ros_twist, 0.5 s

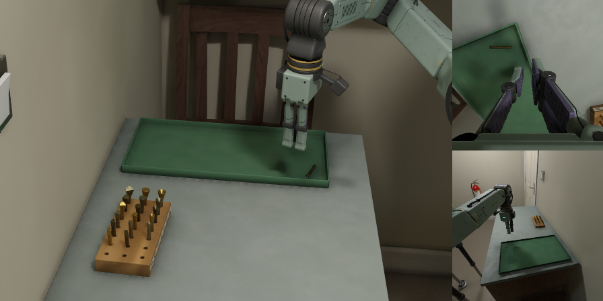R 561 -21 112, 1 -3 -100, 35 94 -2, 13. Base. Camera 635 1270 790, 4 -87 -49, -100 -7 4

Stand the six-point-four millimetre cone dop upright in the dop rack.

twist: {linear: {x: -0.008, y: -0.007, z: -0.003}, angular: {x: 0.01, y: 0.00, z: -0.17}}
gripper: {position: 0.013}
cmd_vel: {linear: {x: 0.000, y: 0.000}, angular: {z: 0.000}}
